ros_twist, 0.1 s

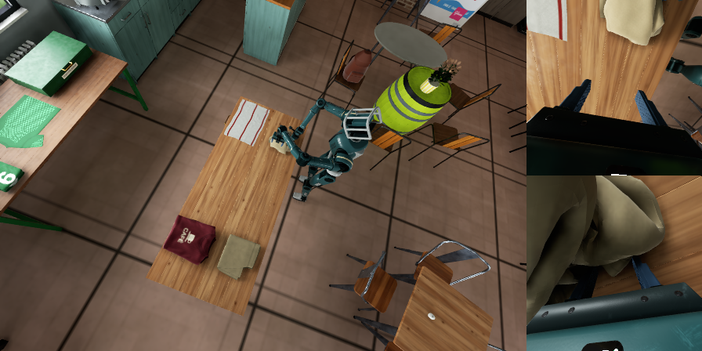R 445 -125 796, 17 -3 -98, -16 -99 0, 62. L 558 145 1070, -1 0 -100, -100 0 1, 80. Base. Camera 555 1141 2724, 0 -37 -93, -92 -37 15

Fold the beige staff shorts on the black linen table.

right_twist: {linear: {x: 0.005, y: -0.002, z: -0.006}, angular: {x: 0.00, y: 0.00, z: 0.00}}
right_gripper: {position: 0.055}
left_twist: {linear: {x: 0.000, y: 0.000, z: 0.000}, angular: {x: 0.00, y: 0.00, z: 0.00}}
left_gripper: {position: 0.080}
cmd_vel: {linear: {x: 0.000, y: 0.000}, angular: {z: 0.00}}
